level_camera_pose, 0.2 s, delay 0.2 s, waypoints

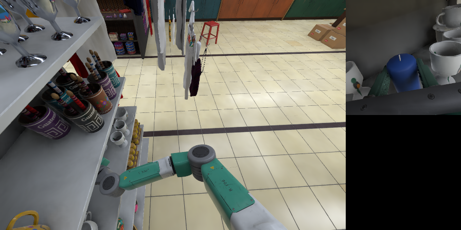R -417 548 145, -87 18 46, 47 0 88, 49. Base. Camera 1416, 0 81 59, 100 0 0
R396637286413518546547500588049 B500500500

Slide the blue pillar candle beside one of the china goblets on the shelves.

R418637289407518532533500594032 B500499500
